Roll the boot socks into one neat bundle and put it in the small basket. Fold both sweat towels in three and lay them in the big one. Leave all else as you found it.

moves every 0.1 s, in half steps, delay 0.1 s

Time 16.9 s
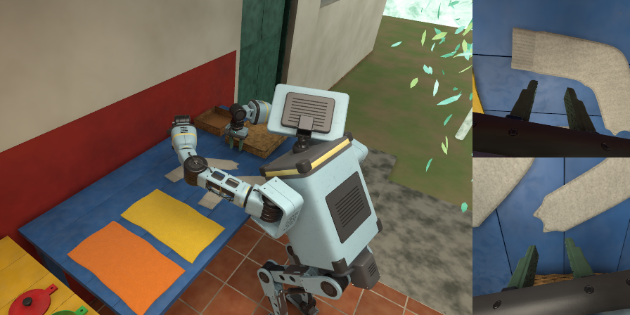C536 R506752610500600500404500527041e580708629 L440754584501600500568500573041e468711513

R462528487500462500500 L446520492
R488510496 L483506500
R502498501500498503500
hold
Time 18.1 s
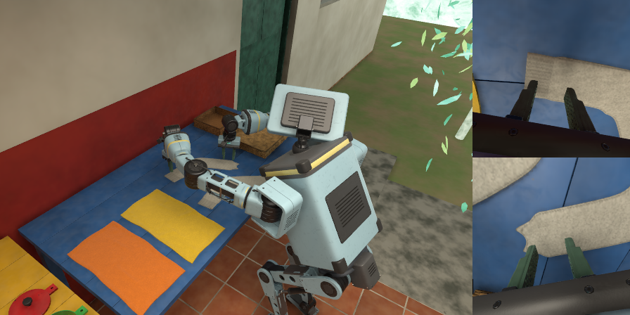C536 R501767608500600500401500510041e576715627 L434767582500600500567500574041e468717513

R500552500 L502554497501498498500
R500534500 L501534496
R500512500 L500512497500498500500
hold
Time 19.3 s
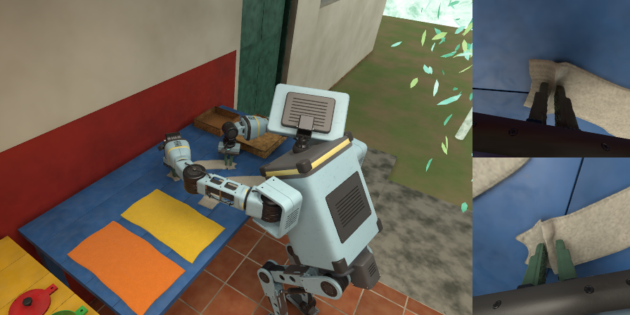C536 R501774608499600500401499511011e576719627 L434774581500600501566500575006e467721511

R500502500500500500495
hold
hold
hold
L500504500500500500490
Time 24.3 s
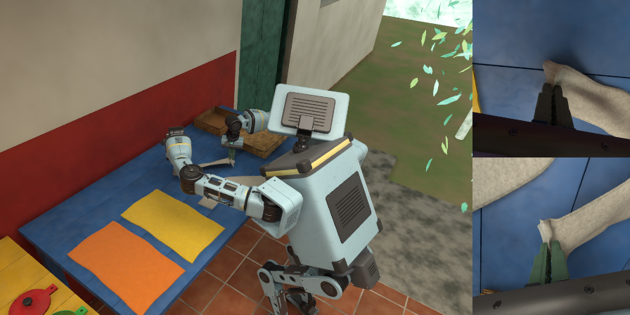C536 R506760606499600501400499509004e580711630 L441761576500600501565500576003e463714502

R557478477498484499500 L565474453498488499500
R561488475500480500500 L571482448500486500500
R560490473500480500500e538490523 L573488445498484499500
R559492471500482497500 L576490445498484499500
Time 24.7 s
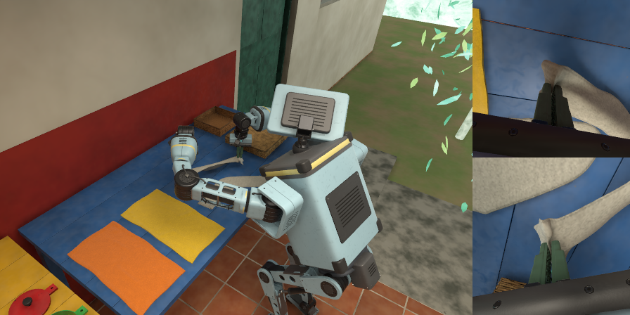C536 R518756601499600500400499496004e588710635 L455756566499600500557500582003e460713489

R556498469500484497500 L572496444500486497500
R552506467498486499500 L565506443500488497500
R545518459500492500500 L553518445498492499500e497506450
R541530455500496500500 L545530446498496499500e499508454
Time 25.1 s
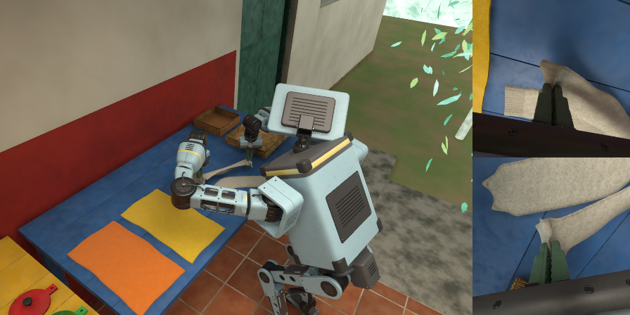C536 R530756594499600500401499485004e593710638 L470756554500600501549500587003e459714477

R535536453e499512502 L537536447e500514453
R529538457e494510498 L530538453e502512457
R527540460 L525540459e501518461
R523540465 L523538465e503516470
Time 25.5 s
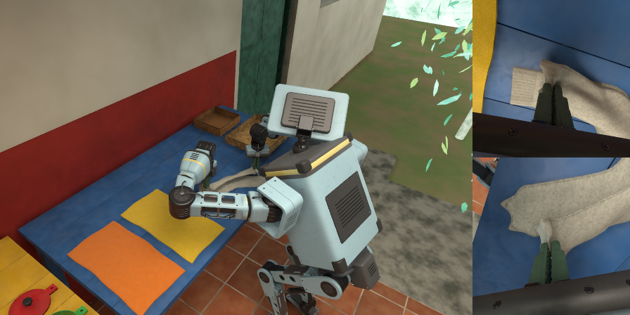C536 R537764584499600500401499484004e592713638 L477764544500600500549500587003e459717468

R519540472 L520538470
R516536475498500499526 L515536476500500500527
R509524484 L508524486
R504508495500500500500
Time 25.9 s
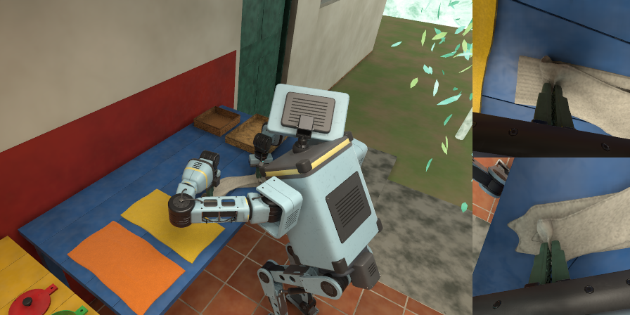C536 R541772578500600500401500484011e590717637 L481771538500600500549500587016e460720463

hold
hold
hold
hold
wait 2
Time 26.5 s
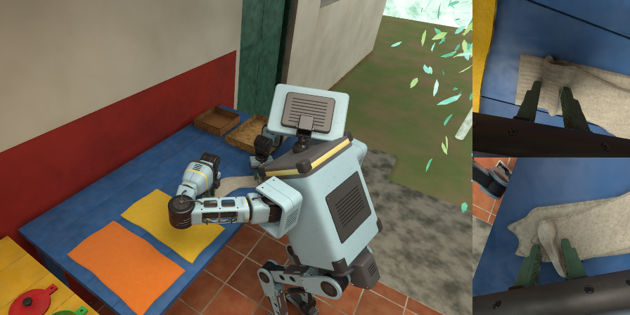C536 R541772578500600500401500484030e590717637 L481772538500600500549500587030e460720463

L501500498
R500490500500500500505 L500488500500502500505
R500468500 L499466502500508500500
R506454499500500500509 L500448503500520500509
R511456498500500503500 L500440500500538500500
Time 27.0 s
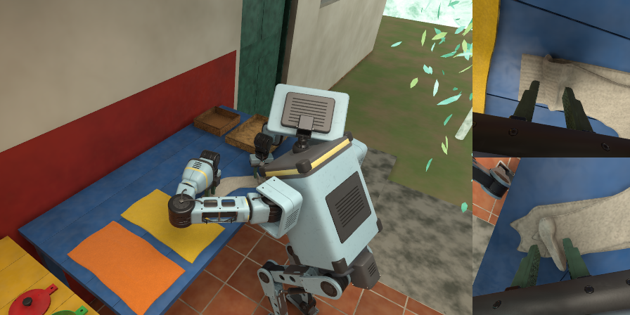C536 R542766578499600500401499484044e591714637 L481765538500600500555500584040e460718464

R516462502499500504511 L500436500500558500505
R519468502498500506500 L500436500500574500500
R522472501498500506510 L499436502500584500505e500472510
R520472503500500507500 L502434501500586500500
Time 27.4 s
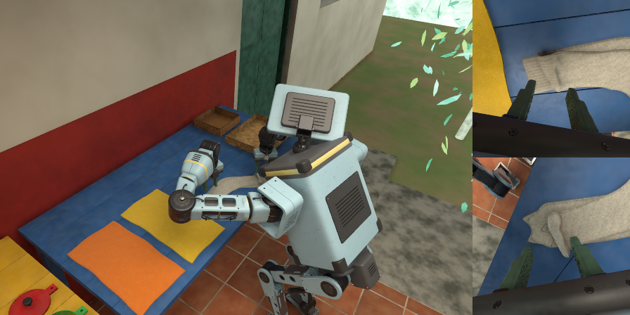C536 R545759578495600499401495484065e595711639 L481751538500600500589499546050e460713465

R516478502 L503448500499568502500
R509490502 L502476501499534502500
hold
hold
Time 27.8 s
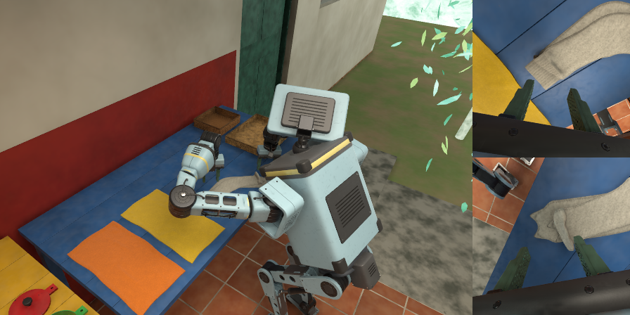C536 R548756578493600499402493484065e597709640 L481745538500600500599500516050e460710467

hold
R498522499500500500505e498504499 L484518538514530511520
R494544498500500500510 L469536579529560522500
R493554500 L458540593531574528500
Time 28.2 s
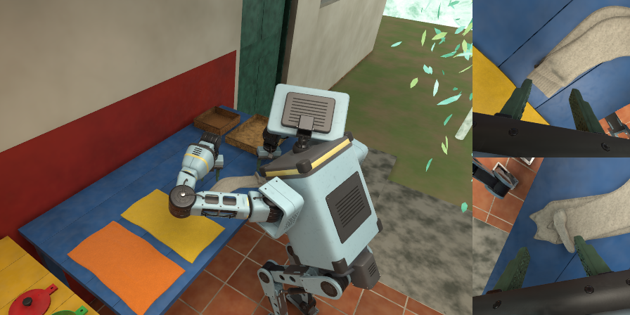C536 R547760578493600499402493484075e597711640 L478748546494599511600507495070e460712469

R494554501499500502505 L454534588529578534500
R494554501 L455526584528582543500e499518504
R493550500500500500477 L460522580525584551500
R488532499 L464516575519586554500
